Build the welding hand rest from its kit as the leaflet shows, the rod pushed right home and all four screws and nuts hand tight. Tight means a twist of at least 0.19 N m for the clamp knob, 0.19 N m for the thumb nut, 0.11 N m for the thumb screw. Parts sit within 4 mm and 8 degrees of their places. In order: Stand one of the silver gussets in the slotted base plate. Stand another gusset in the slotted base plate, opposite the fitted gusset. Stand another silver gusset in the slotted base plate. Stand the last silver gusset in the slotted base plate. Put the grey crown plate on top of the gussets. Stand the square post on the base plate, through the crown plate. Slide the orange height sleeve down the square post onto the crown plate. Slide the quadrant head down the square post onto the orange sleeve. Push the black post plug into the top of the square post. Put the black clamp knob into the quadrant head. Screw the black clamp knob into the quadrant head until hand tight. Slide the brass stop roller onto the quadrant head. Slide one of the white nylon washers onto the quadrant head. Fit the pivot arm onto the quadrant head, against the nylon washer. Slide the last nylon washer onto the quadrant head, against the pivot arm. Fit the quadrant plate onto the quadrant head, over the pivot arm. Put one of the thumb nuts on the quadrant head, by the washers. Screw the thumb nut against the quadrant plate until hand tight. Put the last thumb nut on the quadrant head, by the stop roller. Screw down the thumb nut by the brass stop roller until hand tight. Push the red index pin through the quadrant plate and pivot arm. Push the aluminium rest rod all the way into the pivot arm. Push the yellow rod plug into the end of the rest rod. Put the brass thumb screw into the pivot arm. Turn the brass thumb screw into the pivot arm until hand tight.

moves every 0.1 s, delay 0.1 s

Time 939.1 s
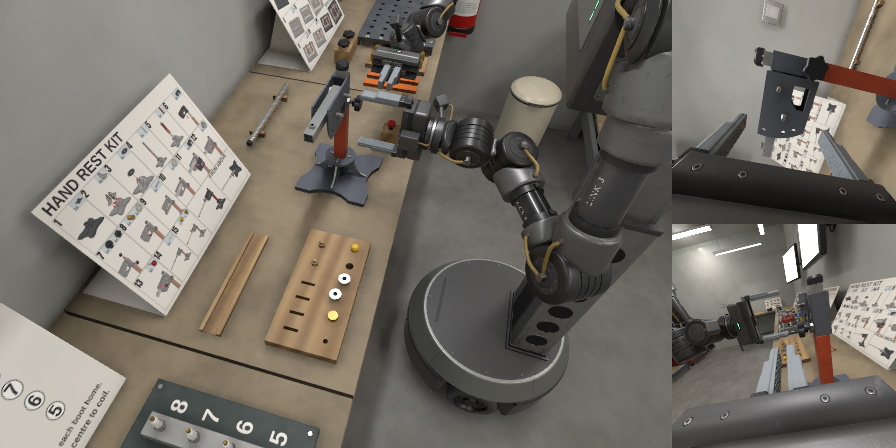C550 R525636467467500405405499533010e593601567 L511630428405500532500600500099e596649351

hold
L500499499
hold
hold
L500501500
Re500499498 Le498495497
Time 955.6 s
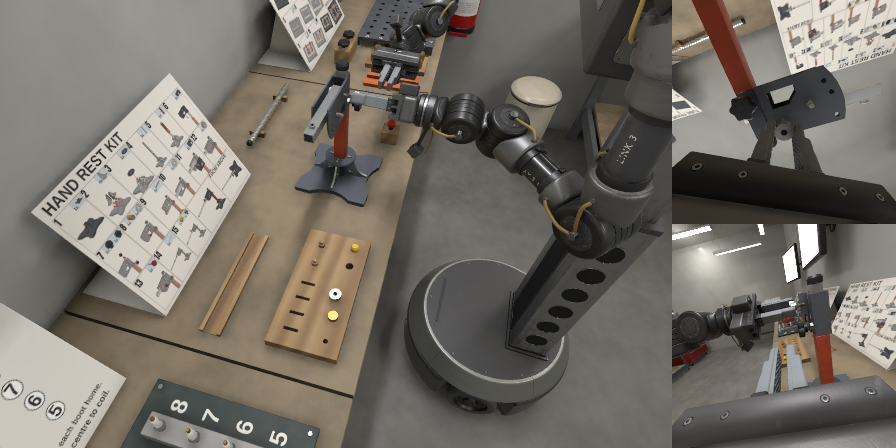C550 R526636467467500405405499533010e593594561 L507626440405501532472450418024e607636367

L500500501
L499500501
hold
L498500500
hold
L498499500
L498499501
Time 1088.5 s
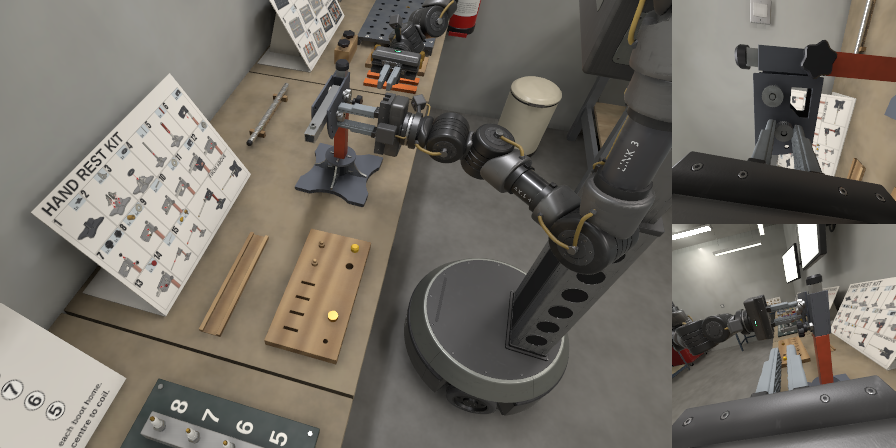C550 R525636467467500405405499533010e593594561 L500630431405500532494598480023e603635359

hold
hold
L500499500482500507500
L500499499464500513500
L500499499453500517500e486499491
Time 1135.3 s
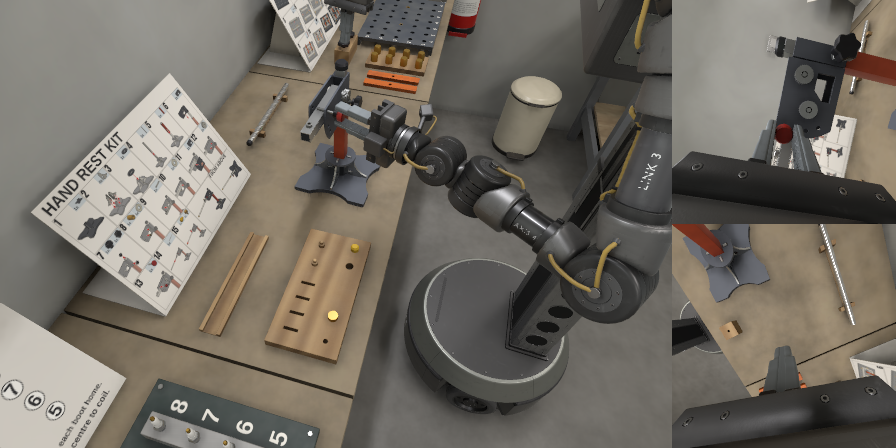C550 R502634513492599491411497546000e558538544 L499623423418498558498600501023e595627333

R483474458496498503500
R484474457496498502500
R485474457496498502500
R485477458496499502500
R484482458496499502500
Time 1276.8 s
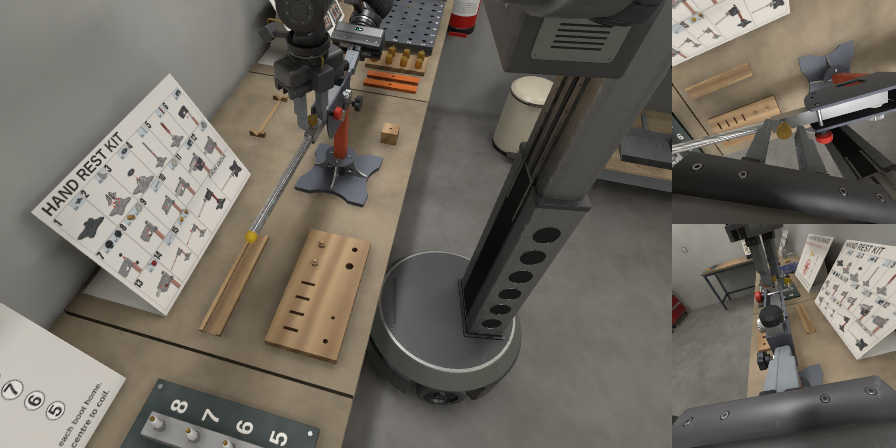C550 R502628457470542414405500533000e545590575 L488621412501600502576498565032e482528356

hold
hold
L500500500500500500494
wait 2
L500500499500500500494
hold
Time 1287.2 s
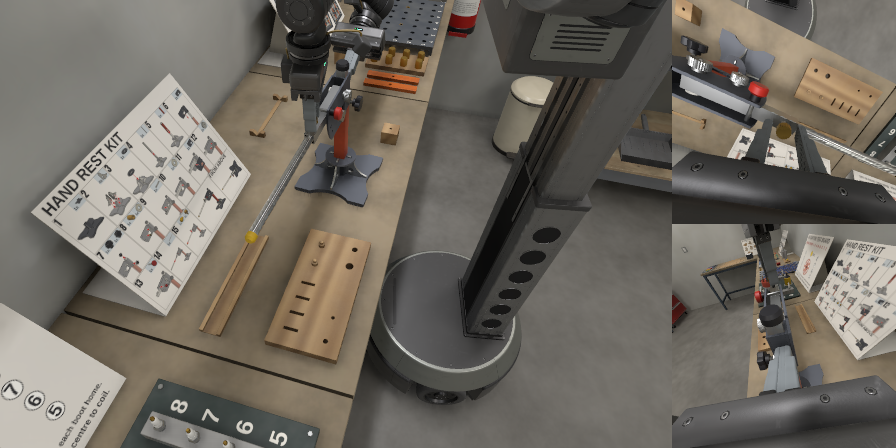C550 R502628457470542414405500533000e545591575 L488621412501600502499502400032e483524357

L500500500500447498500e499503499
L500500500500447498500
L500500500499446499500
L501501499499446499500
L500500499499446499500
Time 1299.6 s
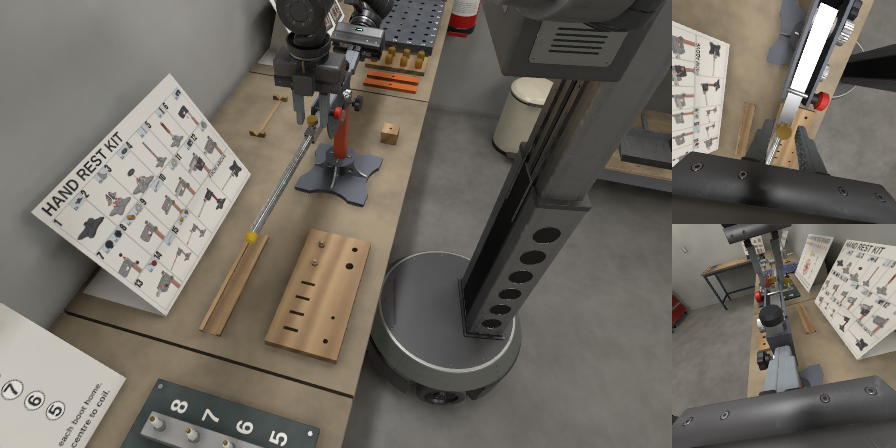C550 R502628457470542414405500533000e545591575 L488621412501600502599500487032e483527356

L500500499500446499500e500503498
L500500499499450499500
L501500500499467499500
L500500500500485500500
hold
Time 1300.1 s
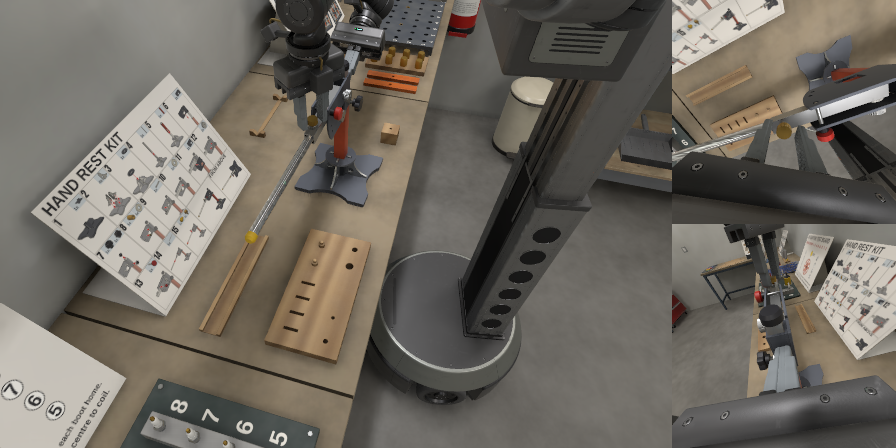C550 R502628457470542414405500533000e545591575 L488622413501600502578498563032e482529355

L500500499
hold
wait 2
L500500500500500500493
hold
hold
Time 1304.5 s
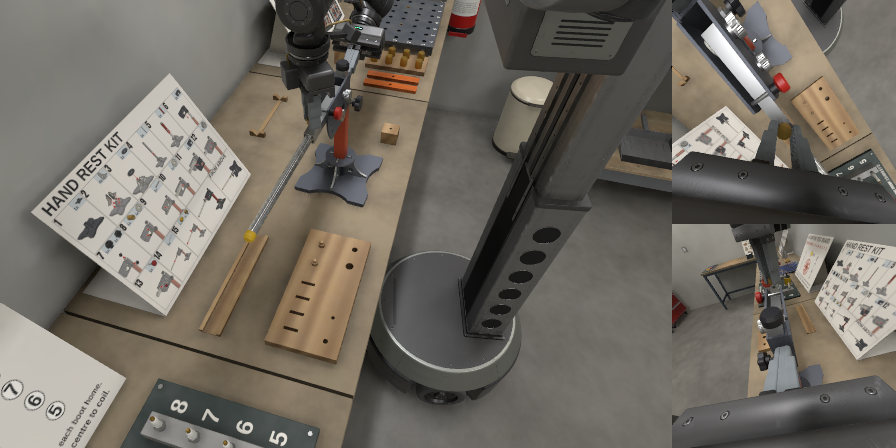C550 R502628457470542414405500533000e546590575 L488621412501600502530502404018e482525357

L500498499500516501500
hold
hold
hold
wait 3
L500499499500521500500
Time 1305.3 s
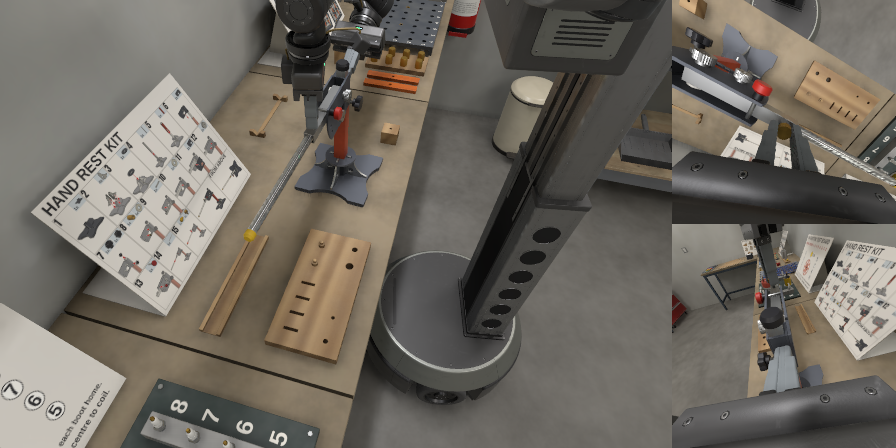C550 R502628457470542414405500533000e546590575 L488621412501600502498502400018e482524357

L500499499501543501500
L500500499501556501500
L500500499501553501500e501494502
L500500500501535501500
L500499500500516501500
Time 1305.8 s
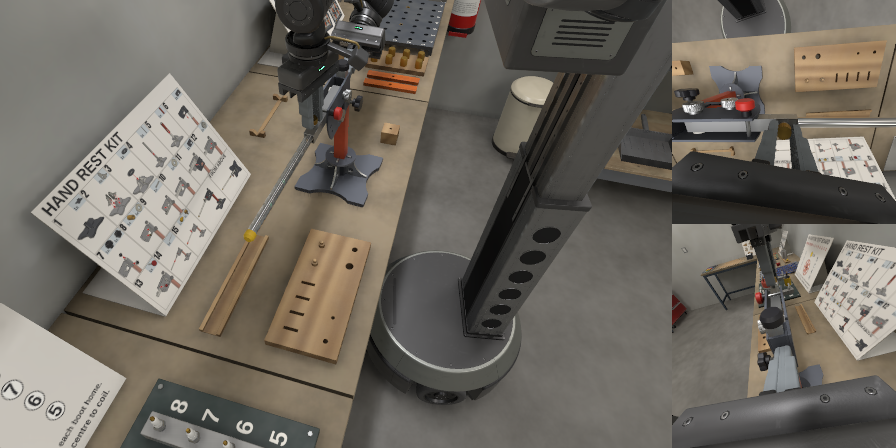C550 R502628457470542414405500533000e546590575 L488621412501600502440503420018e483523358

hold
hold
L500500500501521500500
L500500500501542501500
L500499500501555501500
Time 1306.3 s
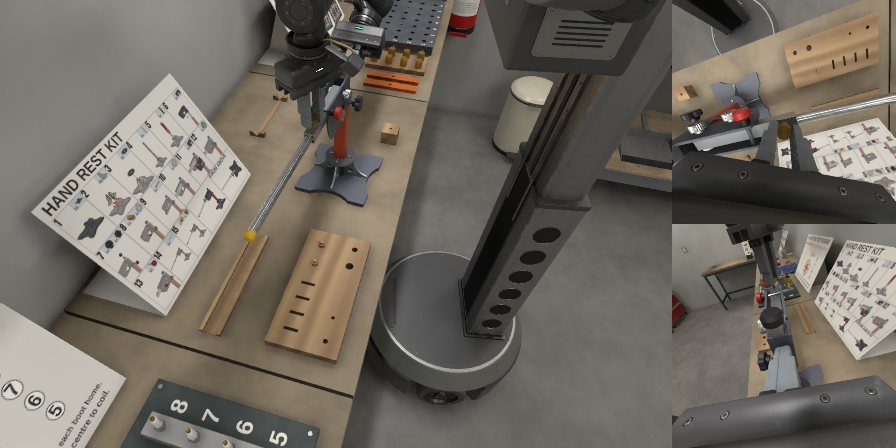C550 R502628457470542414405500533000e546590575 L488621412501600502423502436018e483522358

L500499500501553501500e501493503
L500499500500536501500
hold
L500499500500504500500
hold
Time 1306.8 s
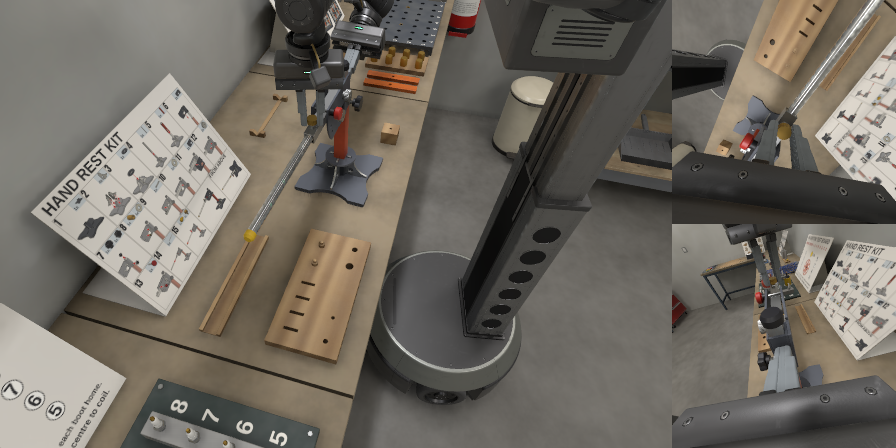C550 R502628457470542414405500533000e546590575 L487621412501600502400501498018e483520359

hold
hold
L501499499501519501500
L501499499501538501500
L500499499501550501500
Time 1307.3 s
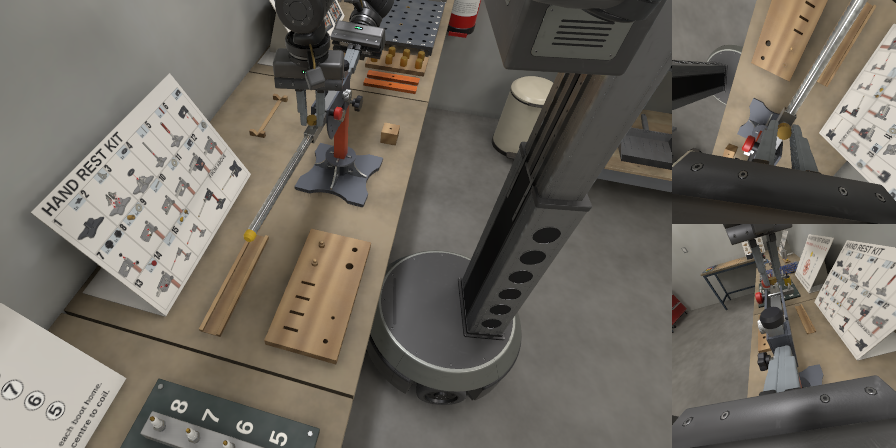C550 R502628457470542414405500533000e546590575 L488621412501600502401501514018e483520359

L500499500500549501500
L500499500500533501500
hold
L500500499500503500500
hold
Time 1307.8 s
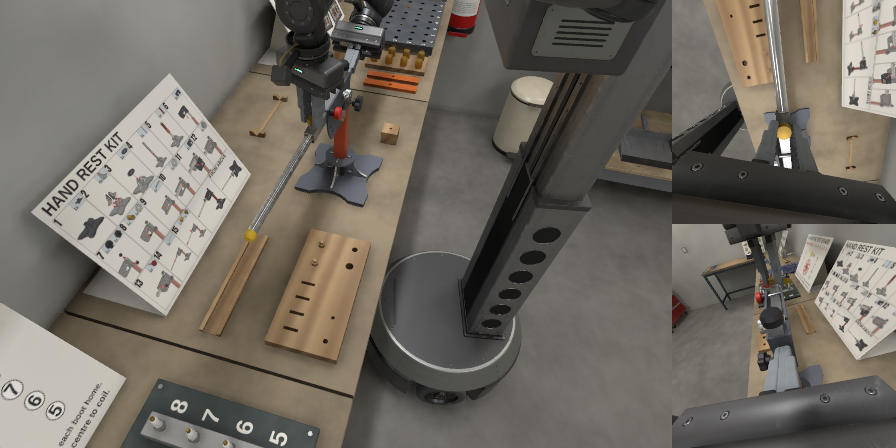C550 R502628457470542414405500533000e546590575 L487621412501600502422500563018e483519360

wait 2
L501499500
L501499500500502500500
L500499500500515500500e501495502
L500499499500528501500
L500499499500537501500
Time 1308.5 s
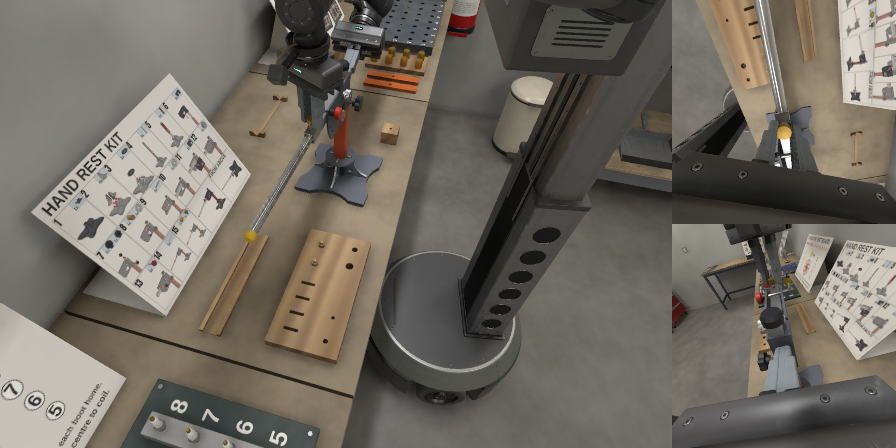C550 R502628457470542414405500533000e546590575 L487621412501600502430499572018e483519360

L500499499500537501500
L501499499501525500500
hold
L501499499500503500500
hold
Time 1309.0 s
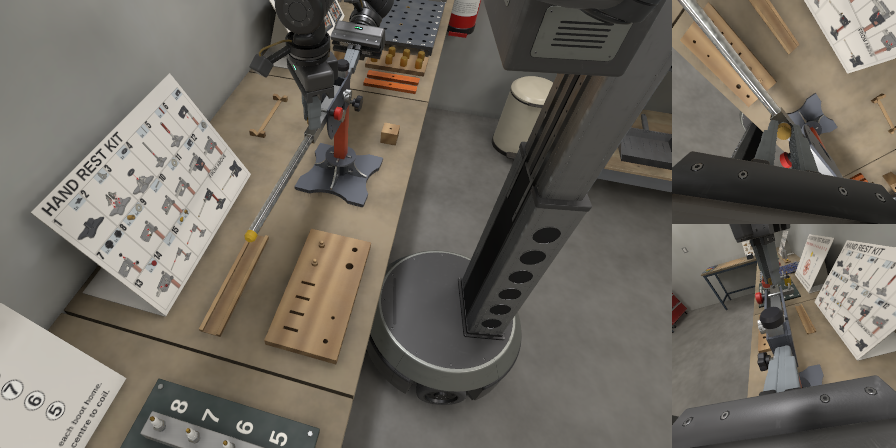C550 R502628457470542414405500532000e545590575 L487621412501600502464498593018e483518360

hold
L500499500500500500515
L500499500500500500514
hold
L500500499
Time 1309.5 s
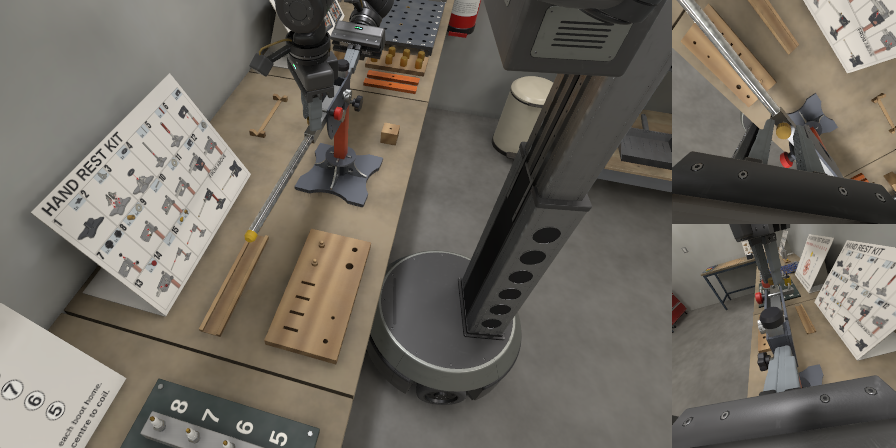C550 R502628457470542414405500533000e545590575 L487621413501600502464498593033e483517360

hold
hold
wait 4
L500502500
hold
hold
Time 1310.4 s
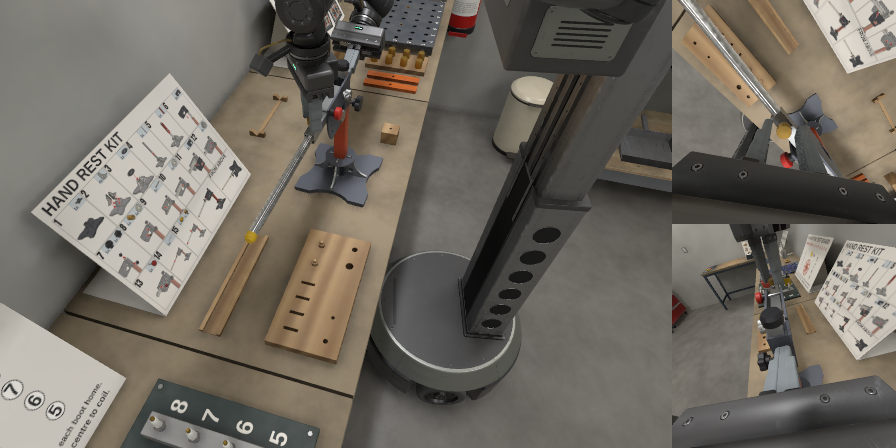C550 R502628457470542414405500533000e546590575 L487621412501600502464498593032e483518360

L500500499
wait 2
L501500499500480499500e500499500
L501500499500460499500
L500500500499448499500
L500501500499447499500
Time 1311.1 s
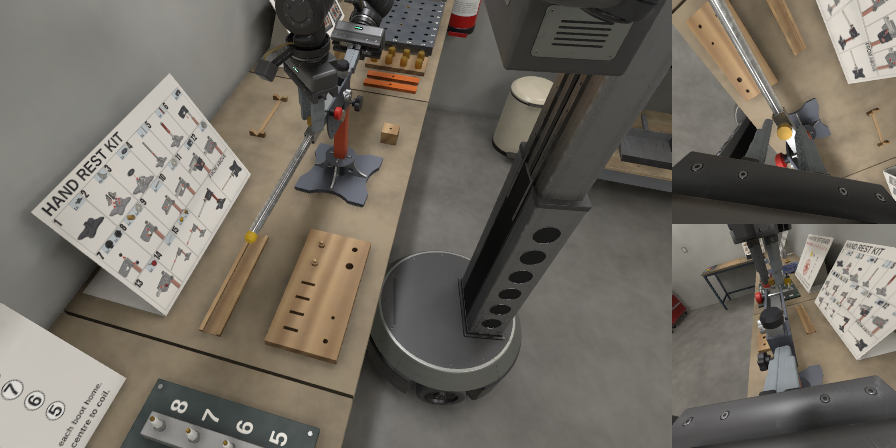C550 R502628457470542414405500533000e546590575 L488622412501600502443499582032e483518360

L500500500500446499500
L500500500500446499500e500504497
L501500500500447499500
L501500500499446499500
L500500500499447499500
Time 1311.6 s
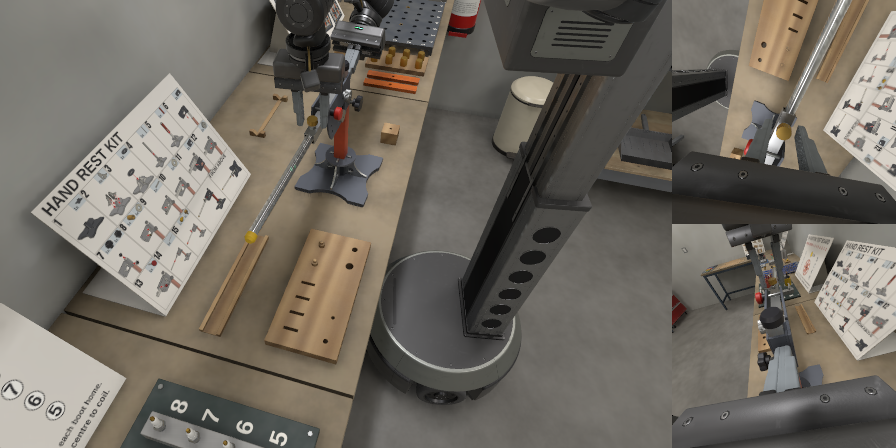C550 R502628457470542414405500533000e546590575 L488622412501600502400501506032e483521359

L500499500499446499500e499503499
L500499499500447499500
L500500499500446499500
L500501499500446499500e500503498
L500500499499446499500
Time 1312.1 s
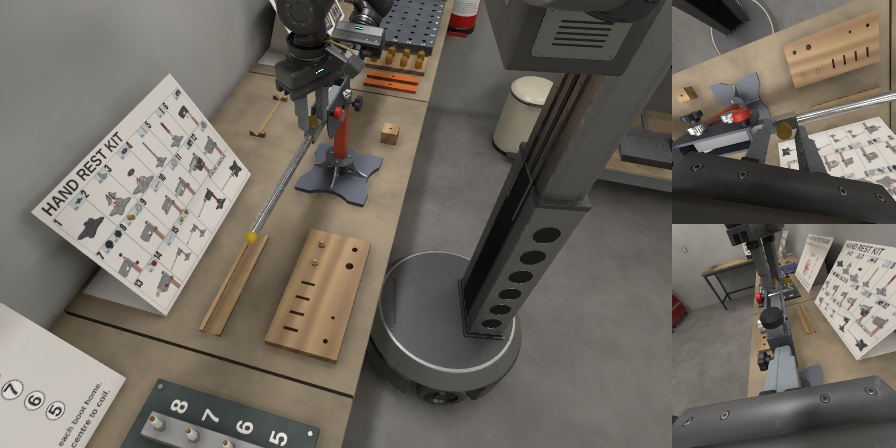C550 R502628457470542414405500533000e546590575 L488622412501600502433502426032e483523357

L500500500499446499500
L500500500500446498500
L500500500500446499500
L500500499500447499500e500502499
L500500499499446499500
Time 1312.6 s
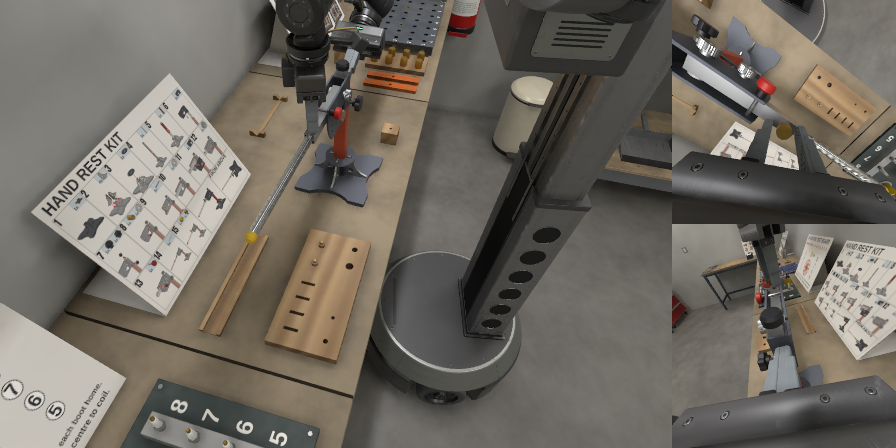C550 R502628457470542414405500533000e546590575 L488622412501600503517502402032e482525356

L500500499499447498500
L500500500499446498500
L500500500500446499500
L500500500500446499500e500503499
L500500499499447499500
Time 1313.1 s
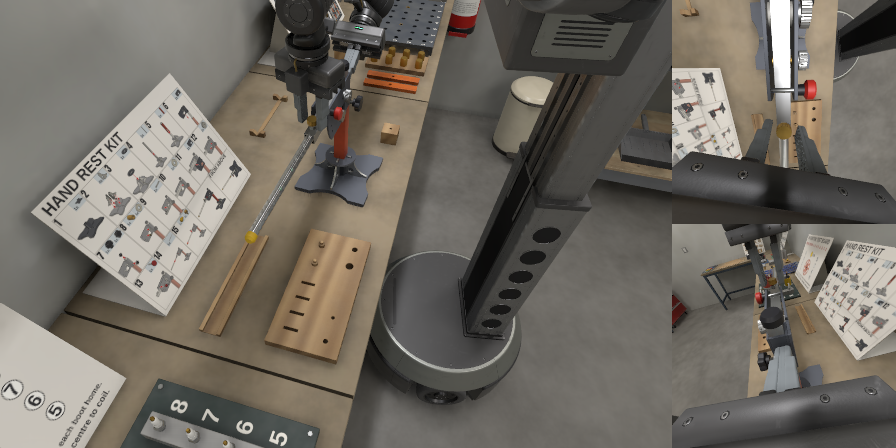C550 R502628457470542414405500533000e546590575 L488622412501600502588500453032e482527356

L500500499499447499500
L500500500499447499500
L500500500500446499500e500504498
L500500500500449499500
L500500499500466499500
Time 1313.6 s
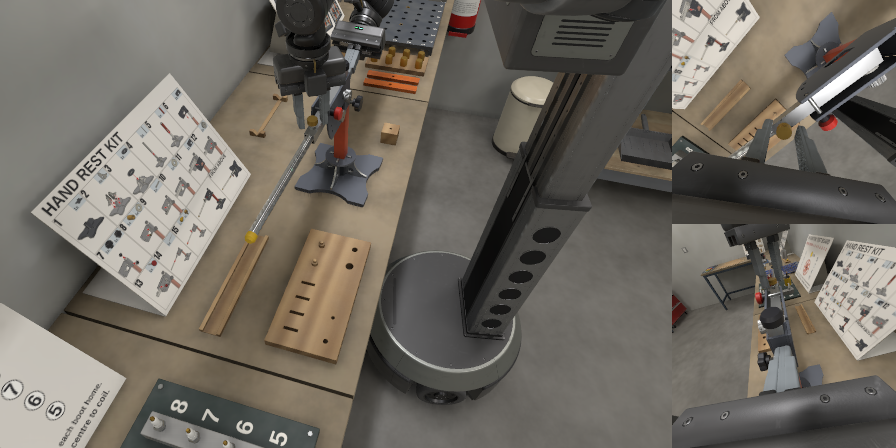C550 R502628457470542414405500533000e546590575 L488622412501600502592499540032e482529355

hold
hold
hold
L500500500500500500493
hold
L500500500500500500493
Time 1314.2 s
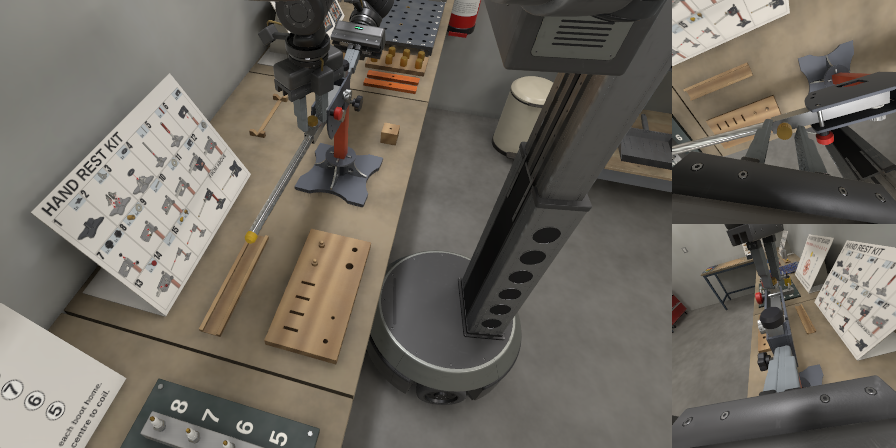C550 R502628457470542414405500533000e546590575 L488622412501600502576498565031e482530355

L501500500500500500493
hold
L500500499500500500493
hold
L500500499500500500493
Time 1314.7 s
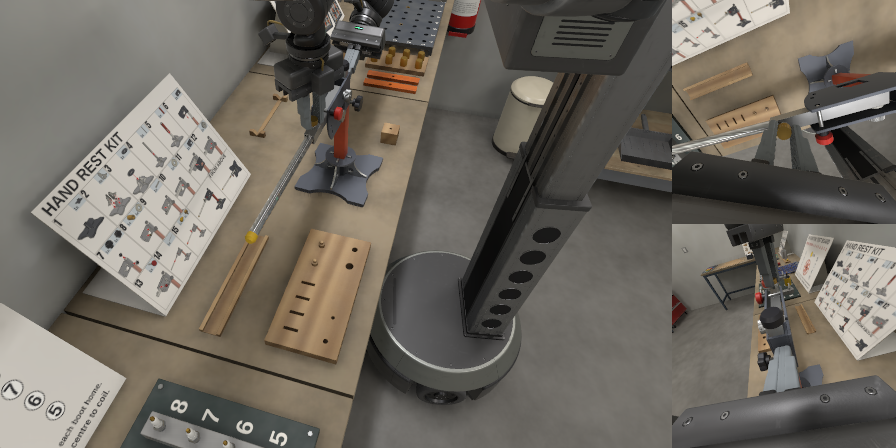C550 R502628457470542414405500533000e546590575 L488622413501600502575498566018e482530355

L500500499500500500504
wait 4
L500500499500522501500
L500500499500543501500e500495502
L500500500500556501500
L500500500501554501500
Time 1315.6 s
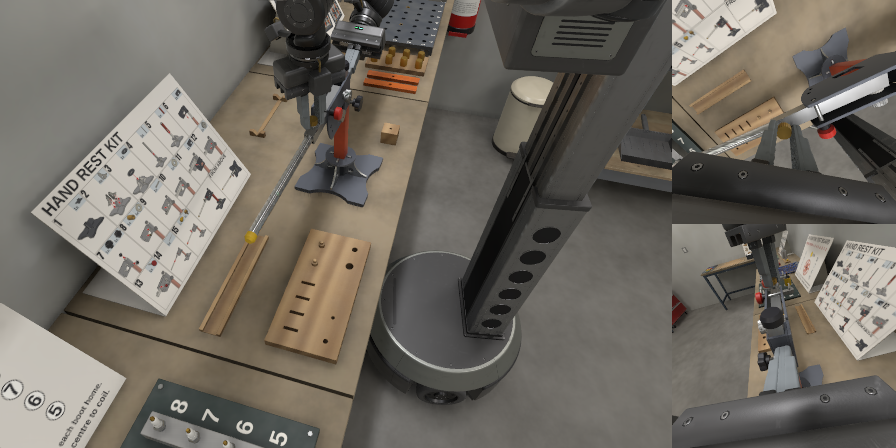C550 R502628457470542414405500533000e546590575 L488622412501600502590498544019e482529355

L500500500501537501500
hold
hold
hold
L500500500500522501500e500495502
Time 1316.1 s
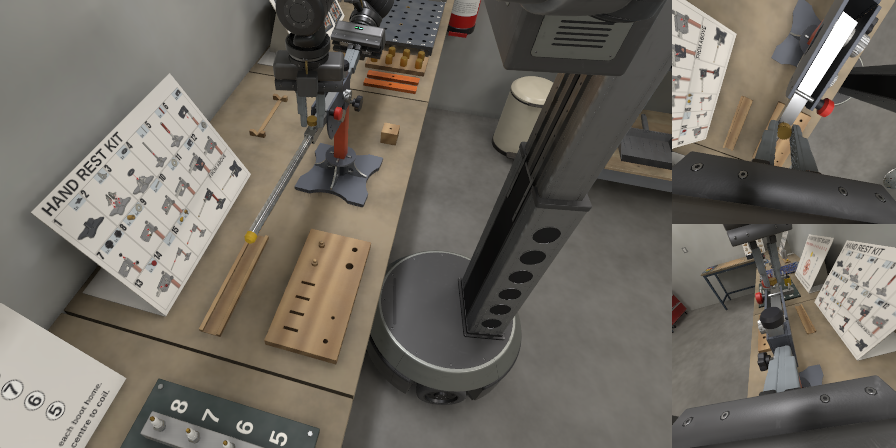C550 R502628457470542414405500533000e546590575 L488622412501600502600499495018e482529355

L500500499500543501500
L500500499500557501500
L500500499501554501500
L500500500501537501500
hold
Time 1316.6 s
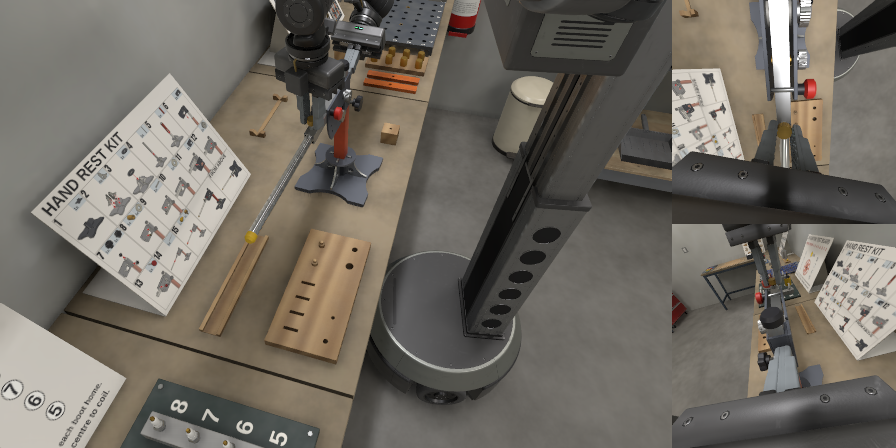C550 R502628457470542414405500533000e546590575 L488622412501600502578501437019e482527356

hold
hold
L500500500500522500500e500495503
L500500500500543501500
L500500499500555501500
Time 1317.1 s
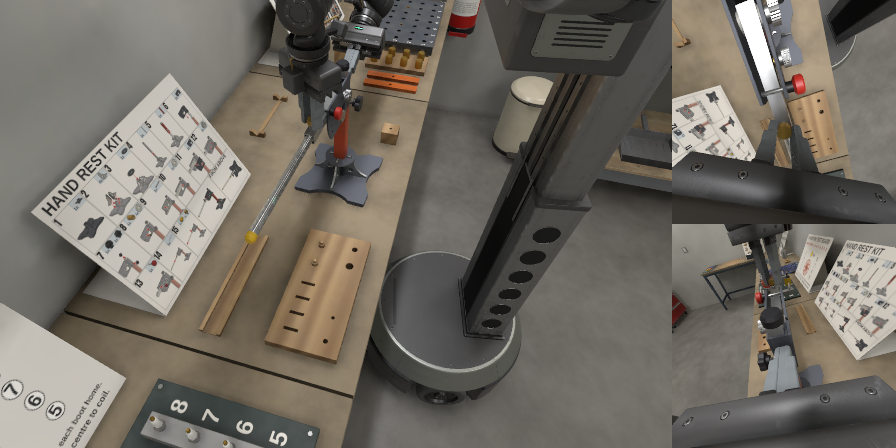C550 R502628457470542414405500533000e546590575 L488622412501600503562501421018e482526356

L501500499501554501500
L501500499501537501500
hold
hold
hold
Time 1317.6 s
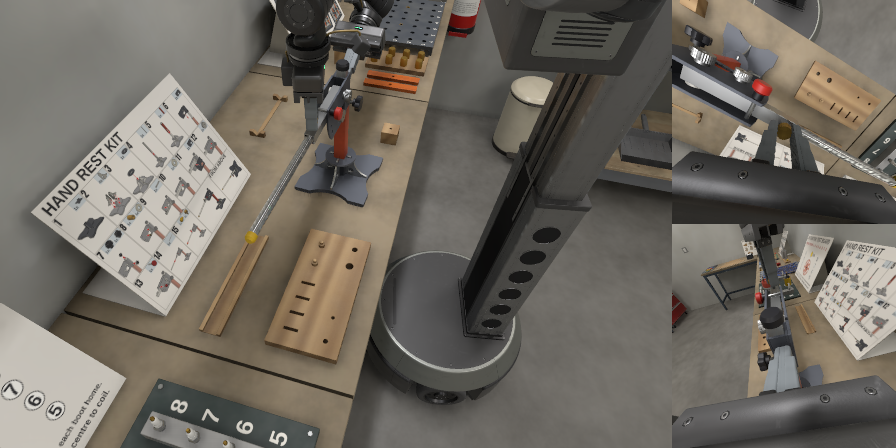C550 R502628457470542414405500533000e546590575 L488622412501600503498503400018e482525357

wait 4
L500500499500522500500e500495504
L500500499500543501500
L500500499500556501500
L501500499500555501500
L500500499500537501500
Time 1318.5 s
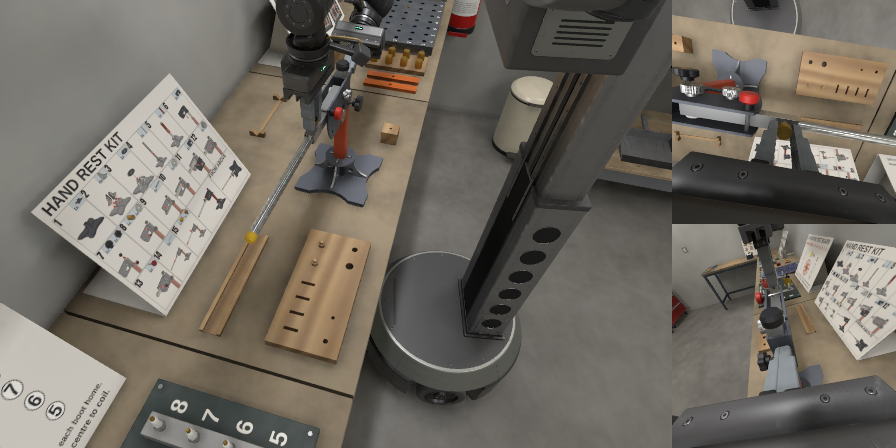C550 R502628457470542414405500533000e546590575 L488622412501600502456503410018e482524357

L500500499500517501500
hold
hold
L500500500500521500500e501495502
L500500500501543501500
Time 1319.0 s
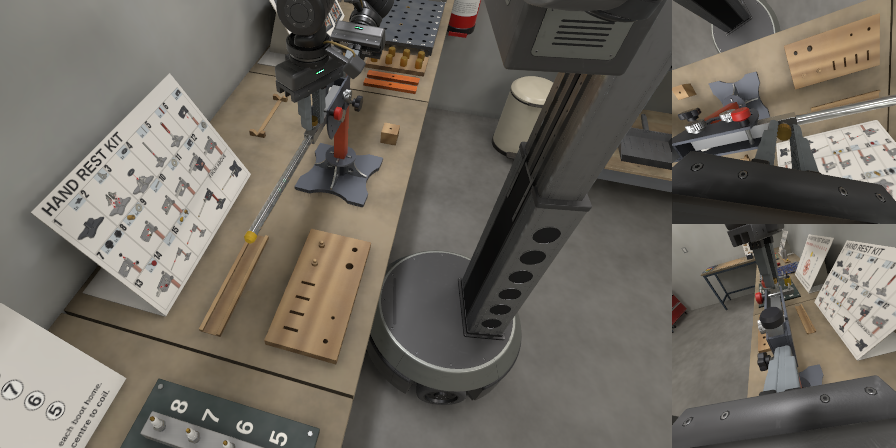C550 R502628457470542414405500533000e546590575 L488622412501600502429502429018e482523358

L500500500501556501500
L500500500501554501500e500494503
L500500500500536501500
L500500500500516501500
L500500500500504500500
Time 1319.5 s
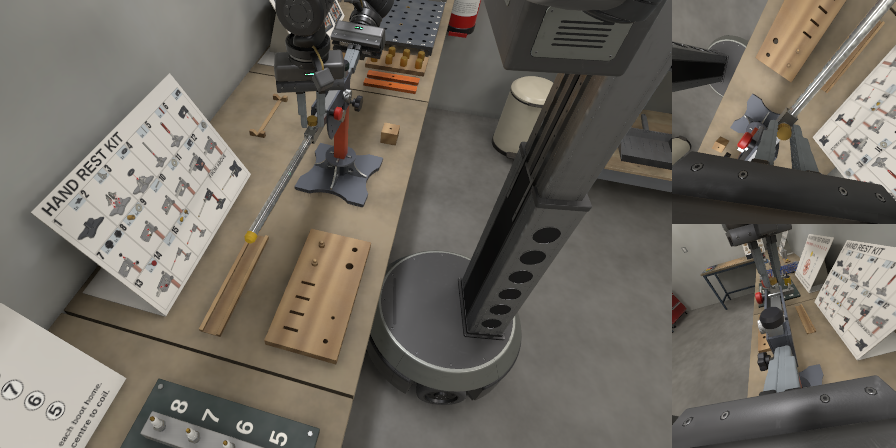C550 R502628457470542414405500533000e546590575 L488622412501600502400501495018e483520359

hold
hold
hold
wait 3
L500500500500519500500
L500500500500539501500
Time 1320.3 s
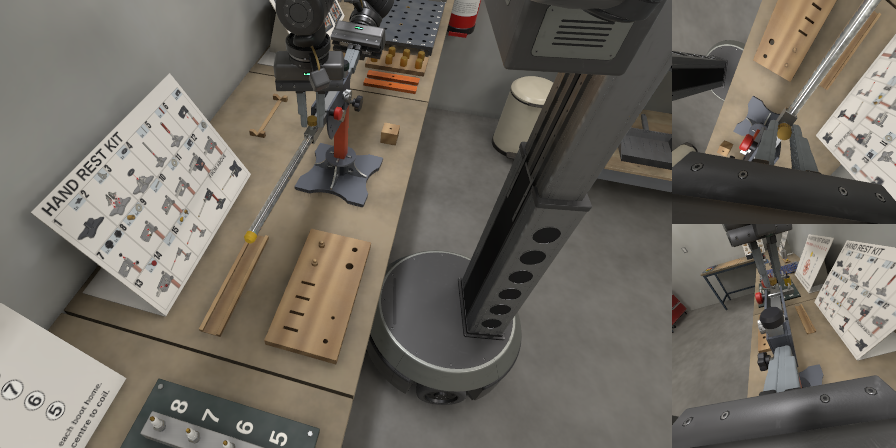C550 R502628457470542414405500533000e546590575 L488622412501600502400501499018e483520359

L500500499501551501500
L500500499501549501500
L500500499501532501500
L500500500500515500500
hold
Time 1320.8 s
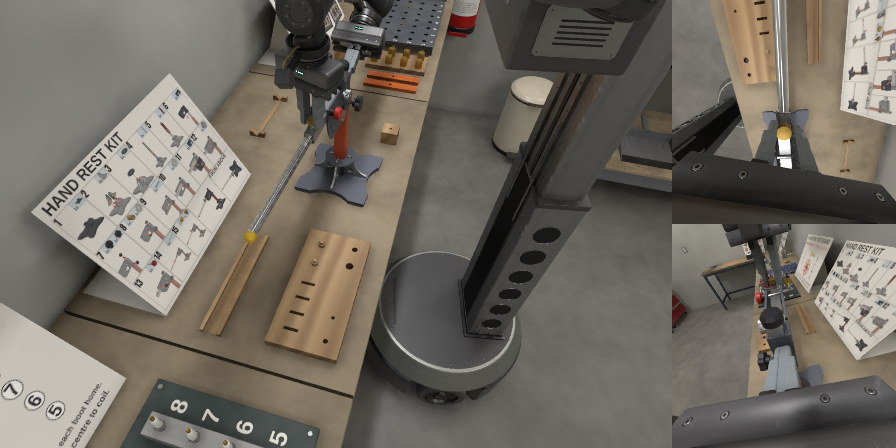C550 R502628457470542414405500533000e546590575 L487622412501600502420499561018e483520359

hold
hold
L501500500500515501500e501496503
L501500500500529501500
L500500499500538501500
